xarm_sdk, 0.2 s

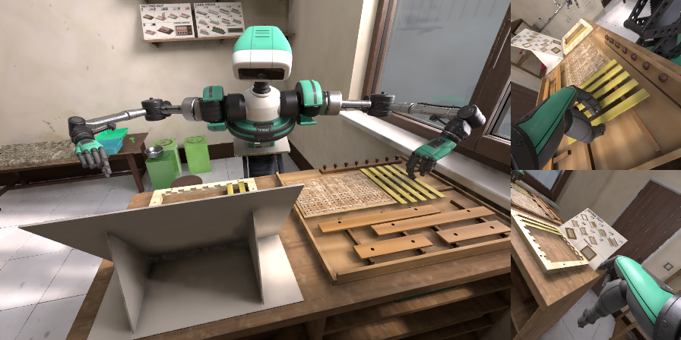R 413 -556 112, 38 30 -88, 69 54 48, 72, tips 15 -12 123, 15 105 124, 6 44 74, -10 40 66, -21 39 60. L 473 503 47, 0 0 -100, -10 100 0, 24, tips 15 -27 124, 24 -67 125, 7 -66 125, -10 -40 66, -22 -39 60. Base. Camera 1113 -103 476, -87 5 -49, 8 100 -4
right.set_servo_cartesian([412.8, -556.3, 111.8, 151.1, 0.1, 128.0])
right.set_gripper_position(636)
right.move_thumb(15.2, -12.3, 123.0)
right.move_index(15.0, 105.5, 123.6)
right.move_middle(6.2, 43.6, 74.4)
right.move_ring(-10.0, 40.2, 66.2)
right.move_little(-21.2, 39.1, 59.6)
left.set_servo_cartesian([472.6, 502.5, 47.4, 179.9, -0.1, -174.4])
left.set_gripper_position(214)
left.move_thumb(15.1, -27.4, 124.3)
left.move_index(23.5, -66.7, 125.4)
left.move_middle(6.6, -66.4, 125.4)
left.move_ring(-10.0, -40.2, 65.7)
left.move_little(-21.6, -38.9, 59.6)
base.move(0.0, 0.0, 0.0)

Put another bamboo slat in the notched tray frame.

right.set_gripper_position(634)
right.move_thumb(14.9, -11.9, 123.1)
right.move_index(14.8, 105.7, 124.1)
right.move_middle(6.2, 43.6, 74.3)
right.move_ring(-10.1, 40.3, 66.0)
right.move_little(-20.6, 39.3, 60.1)
left.set_servo_cartesian([472.3, 506.1, 39.0, 179.9, -0.1, -174.4])
left.set_gripper_position(266)
left.move_thumb(15.1, -24.4, 124.3)
left.move_index(23.6, -69.7, 125.4)
left.move_middle(6.6, -69.4, 125.4)
left.move_ring(-10.1, -40.4, 65.8)
left.move_little(-21.5, -38.9, 59.0)
base.move(0.1, 0.0, 0.0)
